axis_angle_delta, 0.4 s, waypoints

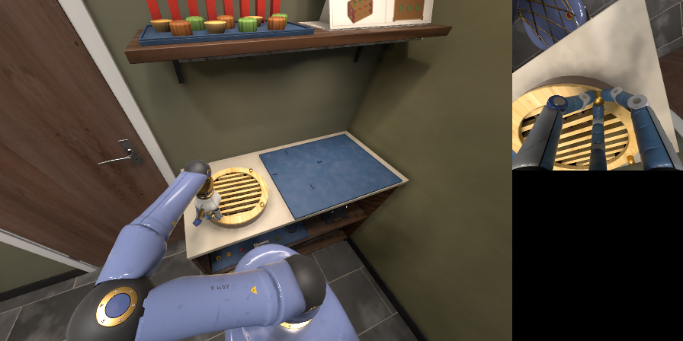R 389 173 915, 0 1 -100, 85 52 0, 10, tips 0 -11 145, 13 6 146, -11 7 145. Base. Camera 15 125 1531, 65 -23 -73, -33 -94 0

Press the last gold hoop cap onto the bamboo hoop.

position: 0.1 -0.1 0.1; rotation: -0.52 -0.04 0.86 0.1; gripper: 0.0; thumb: 0.1 0.4 -0.2; index: -1.2 -0.1 -0.5; middle: 0.8 -0.5 -0.4
